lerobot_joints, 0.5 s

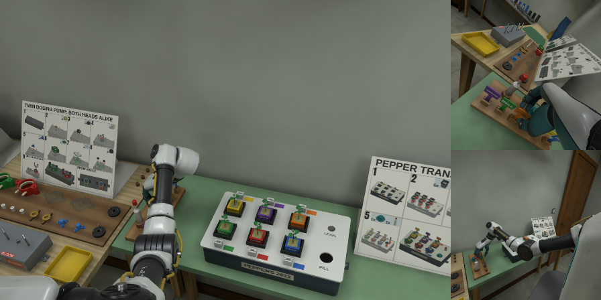R joints 49 -4 56 34 -90 -66, 611 -82 84, 1 4 -100, 29 96 4, 20, tips 15 29 125, 24 64 126, 6 64 125, -10 41 66, -22 39 60. Torso joints 424. Base. Camera -259 -368 997, 78 5 -63, 2 -100 -6
{"j1.pos": 49.0, "j2.pos": -4.2, "j3.pos": 56.4, "j4.pos": 33.7, "j5.pos": -89.9, "j6.pos": -65.7, "grip.pos": 21, "thumb_x.pos": 14.9, "thumb_y.pos": 29.5, "thumb_z.pos": 124.6, "index_x.pos": 23.9, "index_y.pos": 64.5, "index_z.pos": 125.6, "middle_x.pos": 6.4, "middle_y.pos": 64.5, "middle_z.pos": 124.9, "ring_x.pos": -10.1, "ring_y.pos": 40.5, "ring_z.pos": 65.7, "little_x.pos": -21.6, "little_y.pos": 38.7, "little_z.pos": 59.7, "t1.pos": 424.0, "forward.pos": 0.0, "left.pos": 0.0, "turn_left.pos": 0.0}

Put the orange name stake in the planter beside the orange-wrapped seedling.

{"j1.pos": 49.0, "j2.pos": -4.2, "j3.pos": 56.5, "j4.pos": 33.7, "j5.pos": -89.9, "j6.pos": -65.7, "grip.pos": 0, "thumb_x.pos": 15.0, "thumb_y.pos": 40.5, "thumb_z.pos": 124.7, "index_x.pos": 24.0, "index_y.pos": 51.7, "index_z.pos": 125.8, "middle_x.pos": 6.4, "middle_y.pos": 53.7, "middle_z.pos": 125.7, "ring_x.pos": -10.1, "ring_y.pos": 40.6, "ring_z.pos": 65.6, "little_x.pos": -21.4, "little_y.pos": 38.6, "little_z.pos": 59.7, "t1.pos": 424.0, "forward.pos": 0.0, "left.pos": 0.1, "turn_left.pos": 0.0}
